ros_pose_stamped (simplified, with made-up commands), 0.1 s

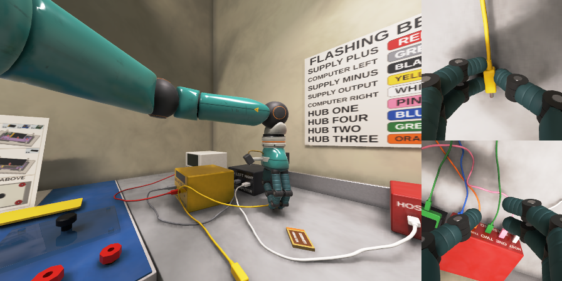R 447 -194 214, 0 0 -100, -21 98 0, 21, tips 0 -19 146, 12 19 147, -12 19 147. L 580 140 24, 0 0 -100, 76 65 0, 5, tips 0 10 143, 12 -12 146, -12 -12 146. Base. Head 36 0. Camera 172 53 189, 81 59 0, 59 -81 0
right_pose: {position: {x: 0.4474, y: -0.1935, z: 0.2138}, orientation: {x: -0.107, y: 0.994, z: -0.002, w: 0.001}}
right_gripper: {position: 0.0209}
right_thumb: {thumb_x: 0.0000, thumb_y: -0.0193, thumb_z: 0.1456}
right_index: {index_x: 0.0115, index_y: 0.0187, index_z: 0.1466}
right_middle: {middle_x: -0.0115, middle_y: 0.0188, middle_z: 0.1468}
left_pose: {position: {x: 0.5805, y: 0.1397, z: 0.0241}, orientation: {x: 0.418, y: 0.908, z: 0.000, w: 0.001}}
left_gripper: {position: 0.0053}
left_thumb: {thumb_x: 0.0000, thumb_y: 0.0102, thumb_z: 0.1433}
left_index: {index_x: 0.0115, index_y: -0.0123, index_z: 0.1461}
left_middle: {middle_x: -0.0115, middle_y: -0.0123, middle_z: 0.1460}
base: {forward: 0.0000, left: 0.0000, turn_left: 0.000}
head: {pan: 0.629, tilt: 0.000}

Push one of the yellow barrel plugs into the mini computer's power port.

right_pose: {position: {x: 0.4474, y: -0.1936, z: 0.2137}, orientation: {x: -0.107, y: 0.994, z: -0.001, w: 0.001}}
right_gripper: {position: 0.0215}
right_index: {index_x: 0.0115, index_y: 0.0184, index_z: 0.1470}
right_middle: {middle_x: -0.0115, middle_y: 0.0183, middle_z: 0.1469}
left_pose: {position: {x: 0.5819, y: 0.1394, z: 0.0331}, orientation: {x: 0.418, y: 0.908, z: -0.001, w: 0.001}}
left_gripper: {position: 0.0000}
left_thumb: {thumb_x: 0.0000, thumb_y: -0.0043, thumb_z: 0.1363}
left_index: {index_x: 0.0115, index_y: 0.0005, index_z: 0.1401}
left_middle: {middle_x: -0.0115, middle_y: 0.0009, middle_z: 0.1406}
base: {forward: 0.0001, left: -0.0002, turn_left: 0.000}
head: {pan: 0.627, tilt: 0.000}
